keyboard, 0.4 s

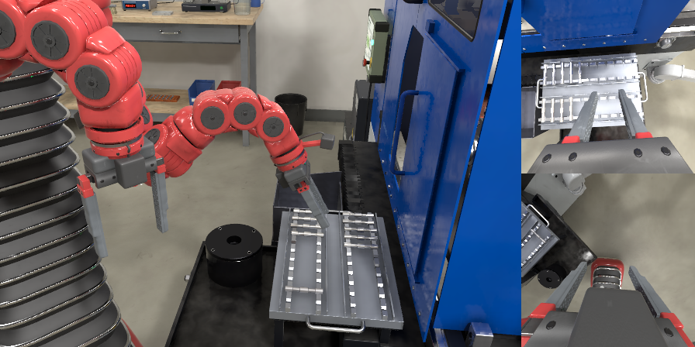R -180 395 533, 0 100 0, -78 0 -62, 80. L 128 549 807, 47 88 -5, -9 -1 -100, 39. Camera 856, 0 49 87, 100 0 0

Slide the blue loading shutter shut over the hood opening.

L> d24 r42 w41 k1 q1 l13 z3
